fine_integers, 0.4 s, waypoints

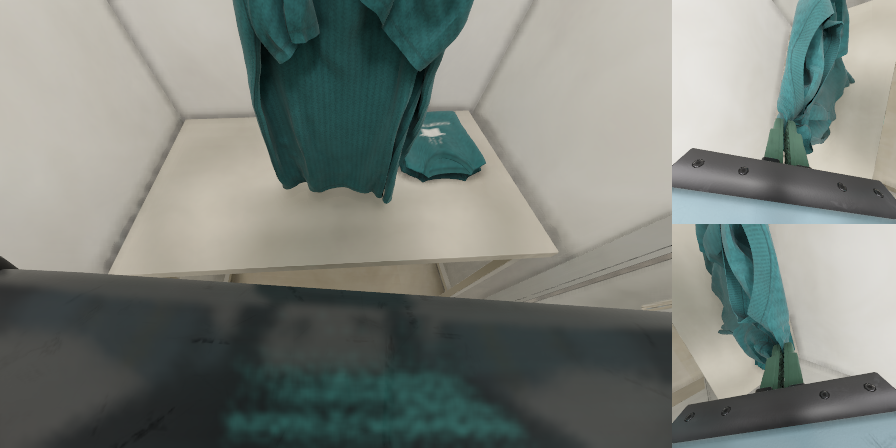R 540 -99 1426, 63 13 -76, 76 6 64, 4. L 524 113 1427, 63 -27 -73, -76 -5 -64, 5. Base. Camera 141 5 1374, 53 4 -85, 7 -100 0
53986,-9906,142575,17491,19460,7706,353,52409,11340,142677,-18436,19401,-9715,454,0,0,0

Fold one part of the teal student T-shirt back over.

53964,-9987,142613,17451,19471,7707,0,52389,11272,142718,-18423,19396,-9700,0,-10755,-1009,810
